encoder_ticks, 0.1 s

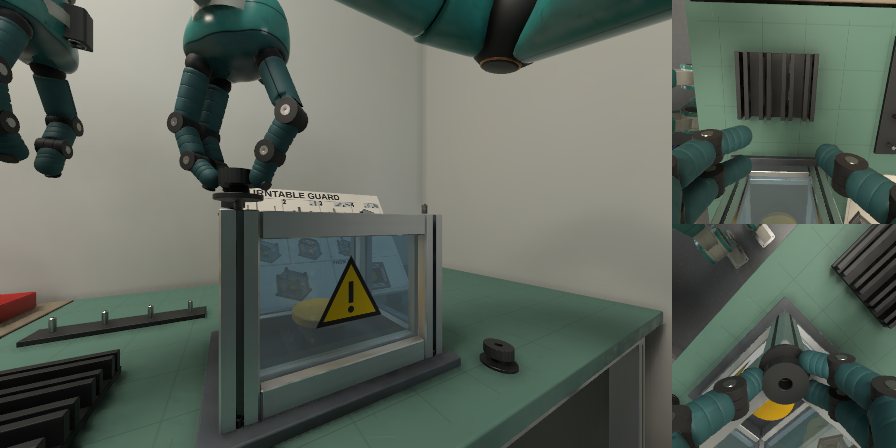R joints 128 45 -68 104 -67 98 -146, 394 -4 219, 1 0 -100, 55 84 0, 23, tips 0 -21 145, 12 18 146, -12 19 146. L joints 135 72 -86 105 -61 95 70, 448 172 237, 0 0 -100, 99 13 0, 43, tips 0 31 145, 12 -30 146, -12 -30 146. Torso joints 420. Base. Head -17 0. Camera 187 -27 175, 96 -30 0, -30 -96 0
3499,2558,1271,3232,1284,3162,382,23,0,-21,145,12,18,146,-12,19,146,3586,2864,1070,3245,1351,3125,2847,43,0,31,145,12,-30,146,-12,-30,146,420,0,0,2048,1853,2048

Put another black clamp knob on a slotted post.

3498,2558,1270,3233,1283,3161,382,8,0,-10,141,12,9,143,-12,10,143,3586,2864,1070,3245,1351,3125,2847,44,0,31,145,12,-29,146,-12,-29,146,420,0,0,2048,1854,2048
